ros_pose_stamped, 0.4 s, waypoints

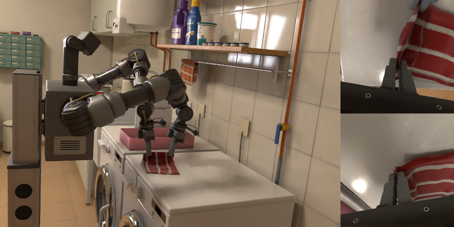R 523 3 898, -23 4 -97, -10 -99 -2, 4. L 420 21 899, 14 -2 -99, -10 -99 0, 8. Base. Camera -46 -1429 1375, 35 92 -18, 94 -34 8
right_pose: {position: {x: 0.5234, y: 0.0028, z: 0.8981}, orientation: {x: -0.992, y: 0.051, z: 0.117, w: 0.016}}
right_gripper: {position: 0.0040}
left_pose: {position: {x: 0.4198, y: 0.0208, z: 0.8986}, orientation: {x: 0.996, y: -0.051, z: 0.072, w: 0.006}}
left_gripper: {position: 0.0075}
base: {forward: 0.0000, left: 0.0000, turn_left: 0.000}

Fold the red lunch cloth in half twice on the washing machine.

right_pose: {position: {x: 0.5230, y: -0.0171, z: 0.9107}, orientation: {x: -0.993, y: 0.049, z: 0.111, w: 0.014}}
right_gripper: {position: 0.0000}
left_pose: {position: {x: 0.4186, y: -0.0033, z: 0.9122}, orientation: {x: 0.995, y: -0.051, z: 0.082, w: 0.004}}
left_gripper: {position: 0.0066}
